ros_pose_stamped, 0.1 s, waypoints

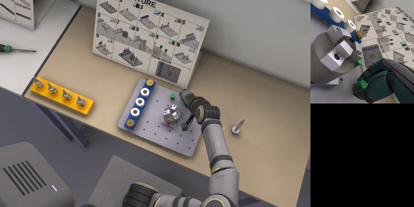R 462 22 36, 15 0 -99, 60 80 9, 11, tips 11 30 104, 16 55 105, 5 53 107. Base. Camera 9 -63 1126, 34 16 -93, 44 -90 1
pose: {position: {x: 0.4621, y: 0.0225, z: 0.0363}, orientation: {x: 0.318, y: 0.945, z: 0.025, w: 0.072}}
gripper: {position: 0.0114}
thumb: {thumb_x: 0.0111, thumb_y: 0.0298, thumb_z: 0.1039}
index: {index_x: 0.0155, index_y: 0.0551, index_z: 0.1046}
middle: {middle_x: 0.0052, middle_y: 0.0525, middle_z: 0.1065}
base: {forward: 0.0000, left: 0.0000, turn_left: 0.000}

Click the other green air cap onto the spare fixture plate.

pose: {position: {x: 0.4622, y: 0.0228, z: 0.0340}, orientation: {x: 0.318, y: 0.945, z: 0.026, w: 0.067}}
gripper: {position: 0.0000}
thumb: {thumb_x: 0.0111, thumb_y: 0.0299, thumb_z: 0.1029}
index: {index_x: 0.0155, index_y: 0.0551, index_z: 0.1036}
middle: {middle_x: 0.0052, middle_y: 0.0516, middle_z: 0.1065}
base: {forward: 0.0001, left: -0.0002, turn_left: 0.000}
